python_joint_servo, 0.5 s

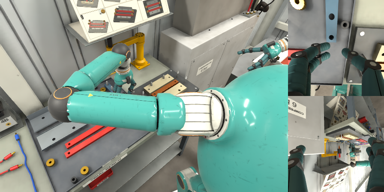R joints 13 58 27 119 110 -80 -138, 398 -284 152, 26 79 -56, -95 31 0, 126, tips 0 -75 146, 12 74 147, -12 74 147. L joints 58 89 -37 118 -91 86 -23, 419 350 73, 0 0 -100, 37 -93 0, 23, tips 0 21 145, 12 -20 146, -12 -20 147. Torso joints 415. Base. Camera -146 431 683, 64 -20 -74, -29 -96 0
right.servo_j([0.229, 1.016, 0.466, 2.080, 1.921, -1.398, -2.408])
right.gripper.move(0.126)
right.move_thumb(0.000, -0.075, 0.146)
right.move_index(0.012, 0.074, 0.147)
right.move_middle(-0.012, 0.074, 0.147)
left.servo_j([1.008, 1.558, -0.649, 2.068, -1.591, 1.497, -0.402])
left.gripper.move(0.023)
left.move_thumb(0.000, 0.021, 0.145)
left.move_index(0.012, -0.020, 0.146)
left.move_middle(-0.012, -0.020, 0.147)
torso.move(0.415)
base.move(0.000, 0.000, 0.000)

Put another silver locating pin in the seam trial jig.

left.servo_j([0.990, 1.527, -0.672, 1.982, -1.631, 1.472, -0.472])
